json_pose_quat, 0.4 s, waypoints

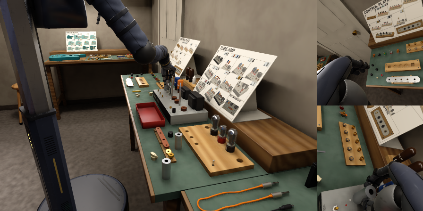R 583 -119 110, 0 0 -100, 94 33 0, 20, tips 15 30 124, 24 65 125, 6 65 125, -11 42 56, -22 42 51. L 459 330 454, 0 0 -100, -100 0 0, 96, tips 15 12 123, 21 -106 124, 4 -106 125, -13 -107 122, -28 -104 102. Base. Camera -291 -955 450, 64 66 -38, 72 -69 0
{"right": {"position": [0.583, -0.119, 0.110], "rotation": [0.003, -0.580, -0.815, 0.000], "gripper": 0.020, "thumb": [0.015, 0.030, 0.124], "index": [0.024, 0.065, 0.125], "middle": [0.006, 0.065, 0.125], "ring": [-0.011, 0.042, 0.056], "little": [-0.022, 0.042, 0.051]}, "left": {"position": [0.459, 0.330, 0.454], "rotation": [0.000, 0.707, -0.707, 0.000], "gripper": 0.096, "thumb": [0.015, 0.012, 0.123], "index": [0.021, -0.106, 0.124], "middle": [0.004, -0.106, 0.125], "ring": [-0.013, -0.107, 0.122], "little": [-0.028, -0.104, 0.102]}, "base": [0.000, 0.000, 0.000]}

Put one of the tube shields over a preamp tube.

{"right": {"position": [0.583, -0.119, 0.108], "rotation": [0.002, -0.580, -0.815, 0.000], "gripper": 0.004, "thumb": [0.017, 0.050, 0.118], "index": [0.023, 0.053, 0.121], "middle": [0.005, 0.054, 0.121]}}
